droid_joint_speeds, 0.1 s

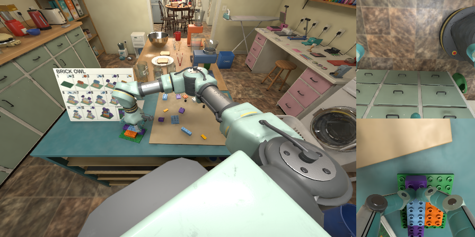R joints 82 19 -93 89 -129 101 118, 517 -60 907, 0 0 -100, -19 98 0, 68, tips 0 -8 146, 7 4 147, -95 55 129. L joints 104 80 -85 118 -128 133 -100, 357 429 1095, 0 0 -100, 0 -100 0, 142, tips 0 82 147, 71 -41 147, -71 -41 147. Torso joints 407. Base. Head -32 50. Camera 89 -38 1438, 54 -34 -77, -53 -85 0

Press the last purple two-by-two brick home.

[-0.04, -0.01, -0.01, -0.03, -0.02, -0.04, 0.00, 0.53, 0.000, 0.000, 0.000, 0.000, 0.000, 0.000, 0.000, 0.000, 0.000, 0.00, 0.00, 0.00, -0.01, 0.00, 0.00, 0.00, 0.00, 0.000, 0.000, 0.000, 0.000, 0.000, 0.000, 0.000, 0.000, 0.000, 0.000, 0.000, 0.000, 0.00, 0.00, 0.00]
